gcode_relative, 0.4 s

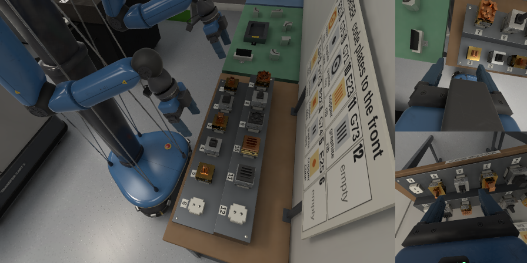R 427 -90 157, 41 3 -91, -8 100 0, 80. L 424 281 170, 42 3 -90, 7 -100 0, 80. Base. Camera 622 -439 685, -25 50 -83, 93 36 -7

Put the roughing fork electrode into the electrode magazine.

M2
